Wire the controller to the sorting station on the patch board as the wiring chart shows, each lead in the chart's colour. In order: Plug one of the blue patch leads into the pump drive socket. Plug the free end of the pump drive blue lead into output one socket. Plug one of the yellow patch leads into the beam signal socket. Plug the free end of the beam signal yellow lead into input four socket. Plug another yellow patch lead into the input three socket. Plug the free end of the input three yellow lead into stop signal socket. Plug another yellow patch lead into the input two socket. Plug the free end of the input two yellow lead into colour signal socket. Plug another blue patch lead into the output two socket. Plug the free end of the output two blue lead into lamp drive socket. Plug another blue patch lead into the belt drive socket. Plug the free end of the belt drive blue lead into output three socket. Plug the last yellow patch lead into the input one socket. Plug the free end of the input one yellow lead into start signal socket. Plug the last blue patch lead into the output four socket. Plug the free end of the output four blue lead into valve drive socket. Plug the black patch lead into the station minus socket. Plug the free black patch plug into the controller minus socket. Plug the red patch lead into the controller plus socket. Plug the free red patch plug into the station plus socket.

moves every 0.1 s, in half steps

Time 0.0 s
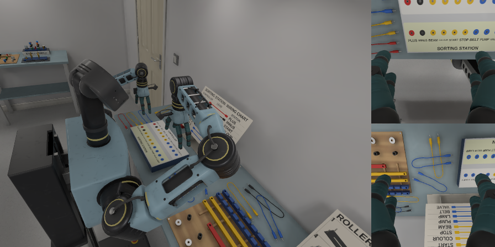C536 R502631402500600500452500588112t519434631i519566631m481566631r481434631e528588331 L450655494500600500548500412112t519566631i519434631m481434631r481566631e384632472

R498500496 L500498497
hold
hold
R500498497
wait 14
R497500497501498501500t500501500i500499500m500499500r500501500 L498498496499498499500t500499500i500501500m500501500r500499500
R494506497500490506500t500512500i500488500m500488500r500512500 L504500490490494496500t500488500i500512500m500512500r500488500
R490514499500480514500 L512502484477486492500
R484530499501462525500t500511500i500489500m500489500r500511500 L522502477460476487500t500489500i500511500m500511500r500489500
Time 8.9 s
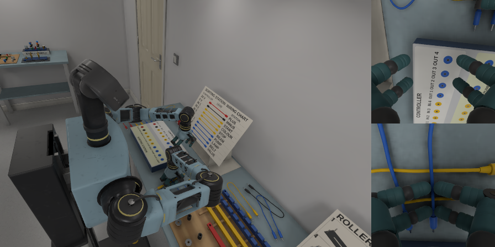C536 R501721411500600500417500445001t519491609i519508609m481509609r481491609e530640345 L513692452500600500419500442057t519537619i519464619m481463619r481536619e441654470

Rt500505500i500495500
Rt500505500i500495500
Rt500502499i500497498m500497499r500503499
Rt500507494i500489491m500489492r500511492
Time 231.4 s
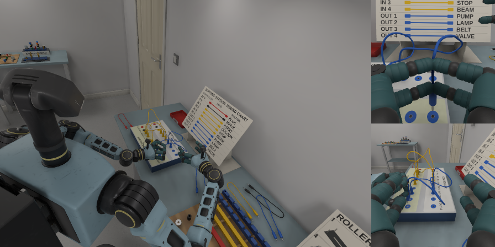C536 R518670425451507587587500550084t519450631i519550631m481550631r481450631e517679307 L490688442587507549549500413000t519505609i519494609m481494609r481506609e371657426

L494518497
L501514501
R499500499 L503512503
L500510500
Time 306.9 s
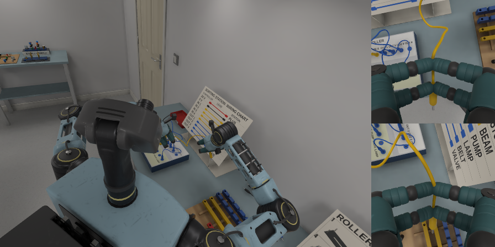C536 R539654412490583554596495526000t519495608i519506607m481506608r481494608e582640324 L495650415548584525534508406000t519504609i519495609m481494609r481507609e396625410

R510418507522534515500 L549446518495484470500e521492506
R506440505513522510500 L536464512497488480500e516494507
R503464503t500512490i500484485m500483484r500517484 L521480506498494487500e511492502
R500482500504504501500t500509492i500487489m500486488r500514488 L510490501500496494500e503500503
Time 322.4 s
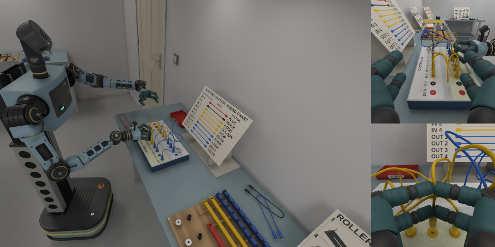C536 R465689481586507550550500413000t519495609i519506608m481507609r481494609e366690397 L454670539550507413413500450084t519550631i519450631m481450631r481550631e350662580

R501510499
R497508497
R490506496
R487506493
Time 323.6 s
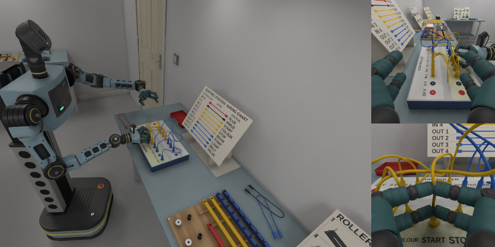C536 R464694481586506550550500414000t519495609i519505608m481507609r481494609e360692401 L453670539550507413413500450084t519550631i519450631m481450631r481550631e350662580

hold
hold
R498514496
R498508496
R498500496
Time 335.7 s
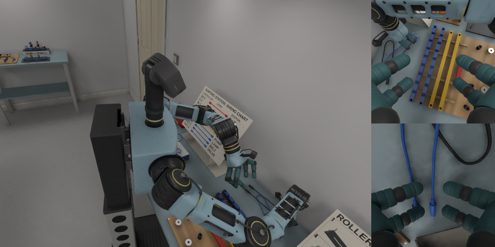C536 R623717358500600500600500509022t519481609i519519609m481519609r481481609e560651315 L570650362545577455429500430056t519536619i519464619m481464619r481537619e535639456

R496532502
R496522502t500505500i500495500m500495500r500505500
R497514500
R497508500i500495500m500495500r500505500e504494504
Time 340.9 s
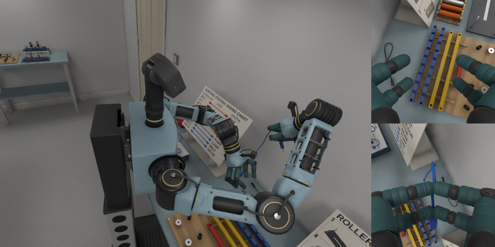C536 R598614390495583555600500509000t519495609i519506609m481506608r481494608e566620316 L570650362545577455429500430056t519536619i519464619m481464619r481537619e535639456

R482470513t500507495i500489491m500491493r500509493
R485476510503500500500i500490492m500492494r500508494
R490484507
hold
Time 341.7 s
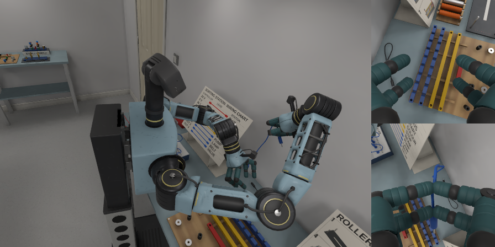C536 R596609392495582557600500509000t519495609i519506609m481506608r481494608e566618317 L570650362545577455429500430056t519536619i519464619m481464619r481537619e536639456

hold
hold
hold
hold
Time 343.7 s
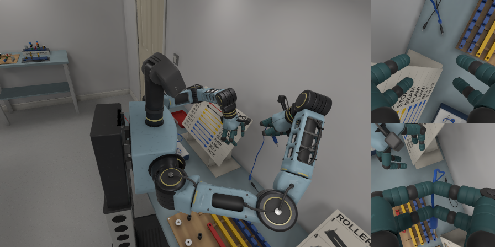C536 R590610392495585553599497515000t519495609i519506609m481506608r481493608e564614314 L569647418535593490439515422056t519536619i519464619m481464619r481537619e524625488

R484500496507512507500 L413606508525524549500e496492507
R490500496506508505500 L416602495520524546500e503502497
R493500499504506504500 L426592494514520543500
R494500500503504503500 L442570495509516534500
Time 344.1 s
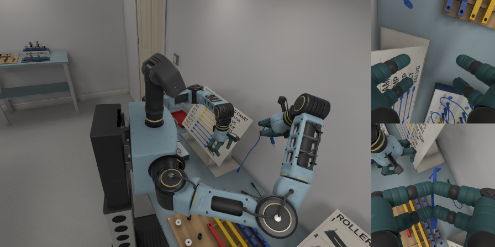C536 R589610392495583556599499510000t519495609i519506609m481506608r481493608e564615311 L556663418512599498427507432057t519536619i519464619m481464619r481537619e523625489

R493500502 L458548498505510524500
L476526499503504514500
L487512499
L496504499500500503500
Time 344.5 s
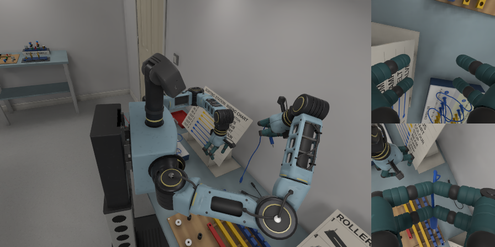C536 R588611392495582557600500509000t519495609i519506609m481506608r481493608e563615310 L550669418500600500424500435056t519536619i519464619m481464619r481537619e524628488

L497500500
R497498500
hold
B497497506
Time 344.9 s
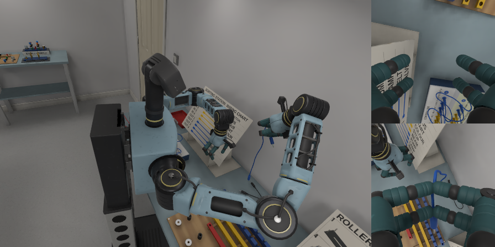C536 R588610392495582557600500509000t519495609i519506609m481506608r481493608e563615310 L550669418500600500424500435056t519536619i519464619m481464619r481537619e524629488

B492491516
B487484529
B482478540
B478472550
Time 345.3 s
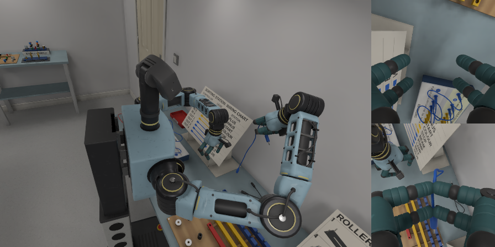C536 R583610395489582556598500519000t519495609i519506609m481506608r481493608e566615311 L543669417500600500430500428056t519536619i519464619m481464619r481537619e513629485

B474466559
B471461567
B468458573
B466456577
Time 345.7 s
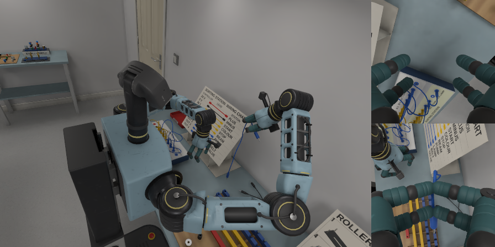C536 R574610398480582553594500535000t519495609i519506609m481506608r481493608e571615312 L530669413500600500444500417056t519536619i519464619m481464619r481537619e486629473

B465455579
B466454580
B466454579
R501500499501502501500 B467456576
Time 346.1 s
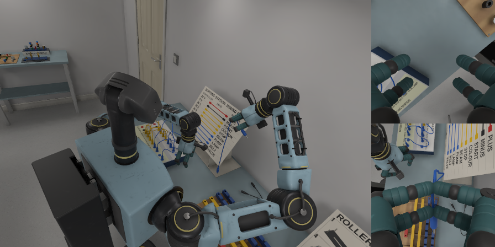C536 R559610399468582547583500556000t519495609i519506609m481506609r481493608e577615316 L514669404500600500464500407056t519536619i519464619m481464619r481537619e457629452

B469460571
B473464564
B476468556
B480474546
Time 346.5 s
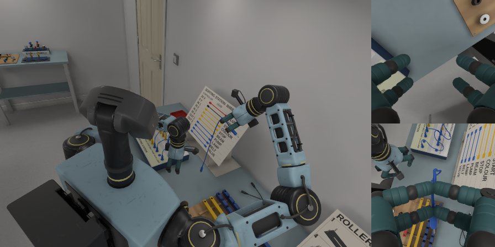C536 R548610398459582540570500572000t519495609i519506609m481506609r481494608e582616319 L502669393500600500485500401056t519536619i519464619m481464619r481537619e438629431

B484481535
B489487523
B494493512
hold
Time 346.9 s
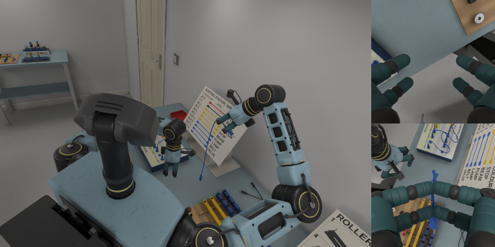C536 R544610397456582538565500576000t519495609i519506609m481506609r481494608e583616321 L499669389500600500491500400056t519536619i519464619m481464619r481537619e431629421

hold
hold
R497498497
hold
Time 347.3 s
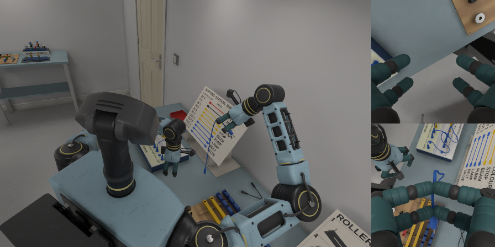C536 R544610397456582537565500576000t519495609i519506609m481506609r481494608e584616321 L499669389500600500490500400056t519536619i519464619m481464619r481537619e431629421

hold
hold
hold
R490502505 L493504502
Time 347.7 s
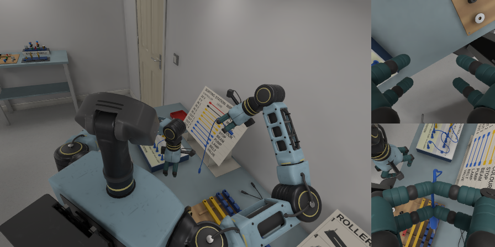C536 R544610397456582537565500576000t519495609i519506609m481506609r481494608e584616321 L499669389500600500490500400056t519536619i519464619m481464619r481537619e431629421

R482506508501500501500 L487508507
R468514516503500503500 L479514513499500499500
R457520522504498504500 L472520521
R447530530504498507500 L464526527
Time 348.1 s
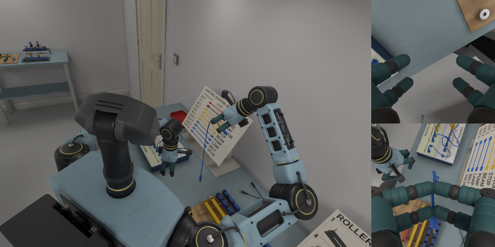C536 R539613400455581538565500576000t519495609i519506609m481506609r481494608e583617323 L496672392501600499490499400056t519536619i519464619m481464619r481537619e427630422

R444538533507496510500 L457532531499498499500
R442554533512496514500t500508494i500488491m500490492r500510492 L450536535
R444566533515496517500t500509493i500487489m500488490r500512491 L446540540499498499500
R443572531516496518500t500510491i500485486m500486487r500513488 L445542541
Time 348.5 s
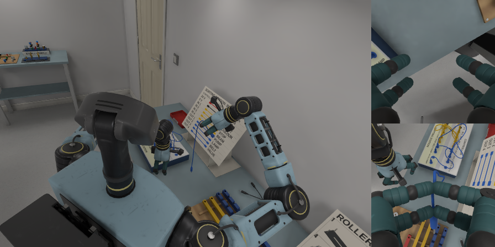C536 R529623407448574542563500578000t519495609i519506609m481506609r481494608e582624325 L487679399502600498491499400056t519536619i519464619m481464619r481537619e415633421

R444570533516496518500t500511490i500483485m500485486r500515487 L446542543
R447566530512496514500t500513488i500482482m500483483r500517484 L449540540501502501500
R453560527t500514487i500481480m500482481r500518482 L453536535503502503500
R465558519e492524509 L461530529
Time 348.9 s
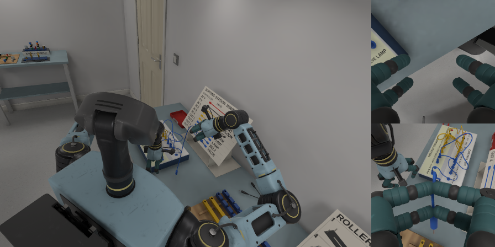C536 R520633412442568545562500579000t519495609i519505609m481506609r481494608e581633327 L479685405501600499491499400056t519536619i519464619m481464619r481537619e403635419

R475556512t500513488i500482482m500483483r500517484 L468524522503500503500
R487546505t500511491i500484486m500486487r500514487 L476518516
R499532499t500510491i500485486r500513488 L482512510
R517514491t500508494i500489491m500490492r500510492 L490506505
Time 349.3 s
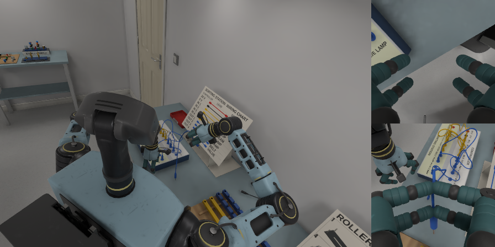C536 R518642414442567546562500579000t519495609i519506609m481506609r481494608e580636326 L474689409500600500491500400056t519536619i519464619m481464619r481537619e398636418

R541502483t500507495i500490492m500491493r500509494
R573492472
R600496467t500507494r500509493
R608526470t500508493i500488490m500490491r500510492 L499498499
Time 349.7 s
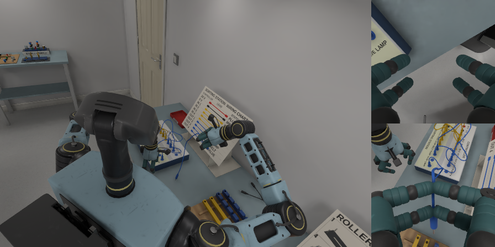C536 R531642410442567546562500579000t519495609i519506609m481507609r481494608e584637320 L474689409500600500491500400056t519536619i519464619m481464619r481537619e398636417

R601564483t500509492i500486488m500488489r500512490 L501498499
R575604502t500511491i500484486m500486488r500513488 L514500500
R551630515t500509492i500486488m500488489r500512490 L531502502500500497500
R546638518t500510491i500484486m500486488r500513488e491542489 L557504504500500492500
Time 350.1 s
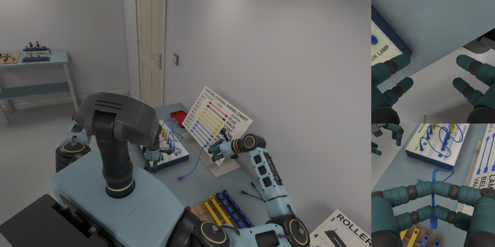C536 R544660410441567545561500579000t519495609i519506609m481506609r481494608e585644312 L477690410501600500491500400056t519536619i519464619m481464619r481537619e400636418

R558636514t500512490i500483484m500484486r500515486 L581504505498500487500e561508514
R575628505t500513488i500481482m500483483r500517484 L605504505498500482500e575510513
R586622499t500514487i500480480m500482481r500518482 L618504506499500477500e582514509
R585612492 L626504506499500475500e584516505
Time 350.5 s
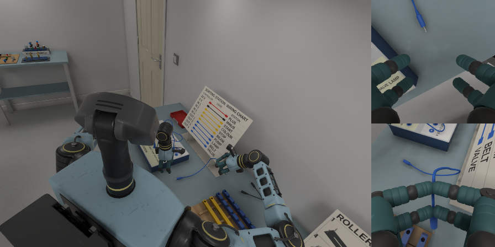C536 R557683412441567545561501579000t519495609i519506609m481506609r481494608e583650311 L496691411511599498491499400056t519536619i519464619m481464619r481537619e412638420

R577600488 L625504508499500475500e582516500
R566584485 L616504508499500477500e578514496
R556570484 L602504506499500480500e569512494
R543556486 L579502503501500484500
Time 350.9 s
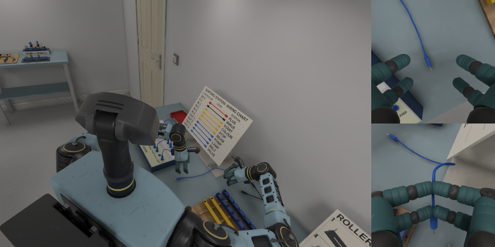C536 R569698410441567545561500579000t519495609i519506609m481506609r481494608e581654311 L516692413522597497491499400056t519536619i519464619m481464619r481537619e426641420

R534542488 L555502503
R520524491 L528500502501500493500
hold
hold
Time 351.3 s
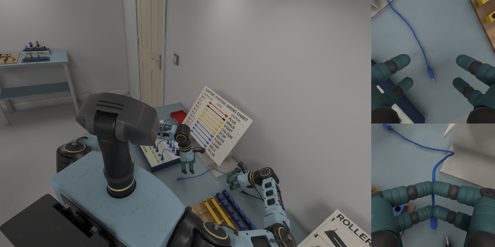C536 R573703408441567546561500579000t519495609i519506609m481506609r481494608e580656311 L522692413526597497491500400056t519536619i519464619m481464619r481537619e431641419

hold
hold
R496482496496498499500 L497516503502494504500t500494495i500507494m500507494r500493494
R493464493490496496500 L495532506502488507500t500488490i500512490m500512490r500488490
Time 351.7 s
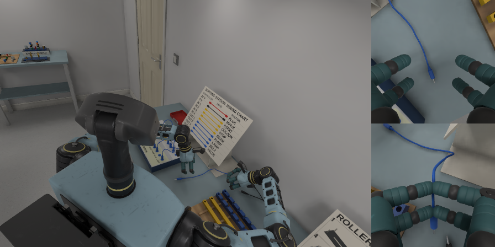C536 R573701408441568544561501579000t519495609i519506609m481506609r481494608e580656311 L522693414525597498492500400050t519533617i519467617m481467617r481534617e431642419

R485446483479494494500 L492554512503476514500
R479446475469490492500 L489564514502464521500t500491494i500509494m500509494r500491494
R477488472463490490500 L491566516499458527500t500498499i500505498m500505498r500495498
R478538477460488490500 L492564514497460530500t500496498i500506497m500506497r500494497
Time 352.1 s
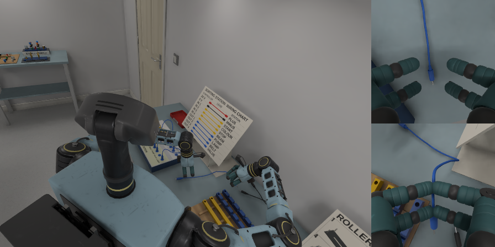C536 R570695405443576531558510581000t519495609i519506609m481506609r481494608e582650313 L520703416514599502510500401030t519523609i519477610m481477610r481524610e436645417

R484562485469490492500 L493554513495468526500t500496500i500504500m500504500r500495500
R490554490480494495500 L493542510496478519500t500494496i500509495m500508495r500491495
R493532493490498496500 L493524504499488510500t500498501i500502501m500502501r500498501
Rt500513488i500481482m500483483r500517484 Lt500496498i500508496m500507496r500493496
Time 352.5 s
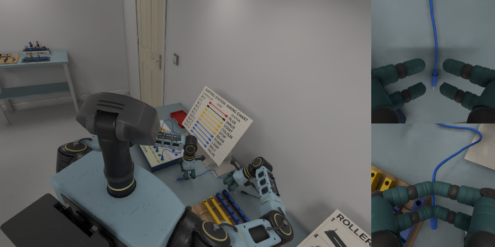C536 R568705402445582516555521581000t519495609i519506609m481506609r481494608e579652319 L519712418500600500526500403019t519519608i519483608m481483607r481517607e443647414

Rt500511491i500485486m500486487r500513488 L497500497500498500500t500501502i500498502m500498502r500503502
Rt500508493i500488490m500490491r500510492
Rt500507494i500489491m500491492r500509493
Lr500502501
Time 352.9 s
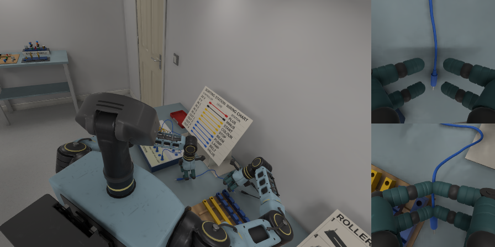C536 R568705402445582516555521581000t519494610i519506609m481506609r481494608e579652319 L519712418500600500527500404021t519519609i519482609m481482609r481519609e443647414

hold
Rt500508494 L499506499500502500500i500499500
L498522496500508500500
L497536494500510500500
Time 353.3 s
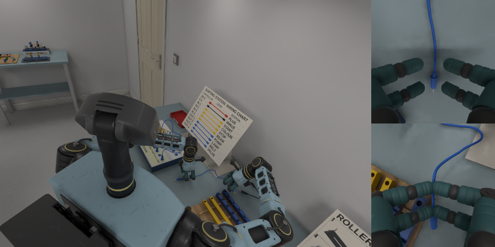C536 R568705402445582516555521581000t519494610i519506609m481506609r481494608e579652319 L519714418500600500524500403022t519519609i519481609m481481609r481519609e443648414

L497542494e507510493
L498538496
L498528496
L497520497t500495500i500505500m500505500r500495500
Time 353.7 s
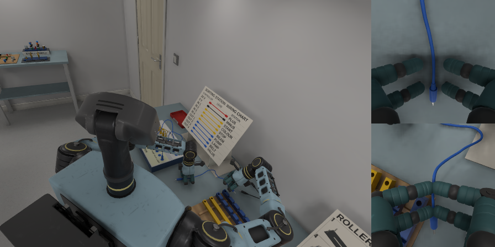C536 R568705402445582516555521581000t519494610i519506609m481506609r481494608e579652319 L519721417500600500522500402022t519519609i519481609m481481609r481519609e444650413

L496512499
L497506500t500495500i500505500
L497504500t500495500i500505500m500505500r500495500
Lt500496501i500504501m500504501r500496501
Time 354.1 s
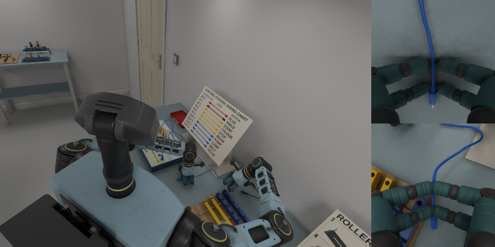C536 R568705402445582516555521581000t519494610i519506609m481506609r481494608e579652319 L519721417500600500522500402009t519512608i519487608m481487608r481513608e444650412

Lt500496501i500504501m500504501r500496501
Lt500496501i500504501m500504501r500496501
Lt500495501i500504501m500504501r500496501
Lt500495500i500505500m500500501r500500501
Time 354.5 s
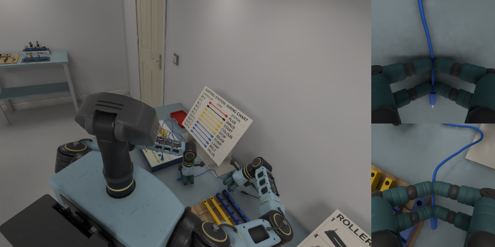C536 R568705402445582516555521581000t519494610i519506609m481506609r481494608e579652319 L519721417500600500522500402000t519507609i519492609m481491609r481509609e444650412

Lt500495500i500505500m500499500r500501500
Lt500495500i500505500
Lt500498498i500503498m500503498r500497498
L497504500t500493494i500511491m500512492r500488492
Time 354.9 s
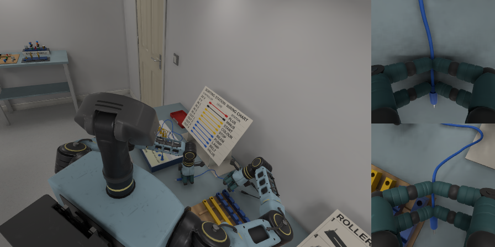C536 R568705402445582516555521581000t519494610i519506609m481506609r481494608e579652319 L519721417500600500522500402000t519506610i519492610m481491609r481509609e444650413

L497500500t500488488i500518482m500519484r500481484
L497494500t500487487i500520480m500520481r500481481
L496484499t500488489i500518483m500517484r500483485
L496478499t500490491i500515486m500514488r500487489
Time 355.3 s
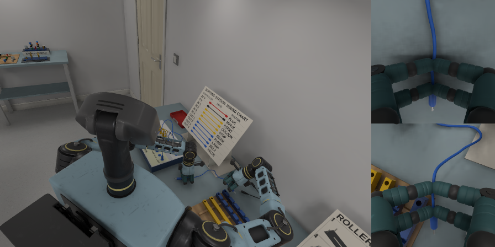C536 R568705402445582516555521581000t519494610i519506609m481506609r481494608e579652319 L519720417500600500522500402000t519505608i519494608m481494607r481506607e444650413

L497472497t500492494i500512491m500510492r500490493
L499476499t500494496i500509493m500508495r500493495
hold
Lm500508494r500492494
